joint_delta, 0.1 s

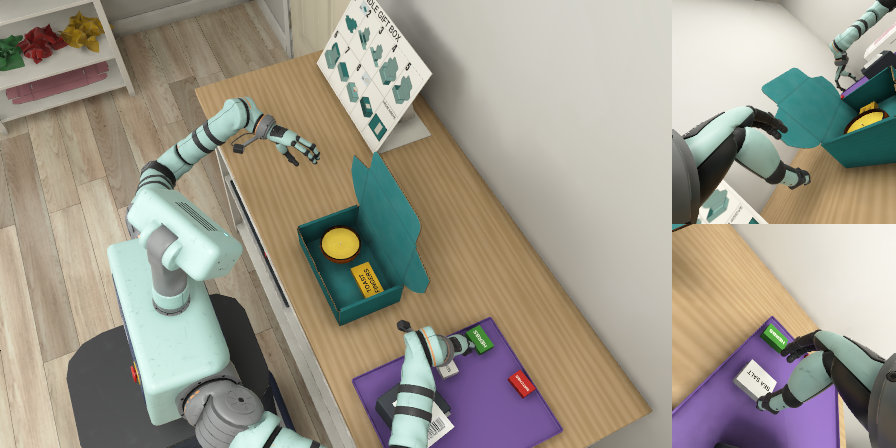R joints 65 67 -48 109 78 -88 83, 575 -242 913, 0 0 -100, 100 -1 0, 63, tips 13 1 105, 18 77 106, 3 77 106. L joints 11 55 27 113 130 -73 -19, 465 328 1013, 41 -50 -77, -49 59 -64, 60, tips 12 -3 104, 18 -76 105, 3 -76 105. Torso joints 193. Base. Camera 142 -561 2202, 23 49 -84, 91 -41 1

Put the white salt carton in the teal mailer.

R460476487484436540492501t500500500i500500500m500500500 L500500500500500500500501t500500500i500500500m500500500 B500500500
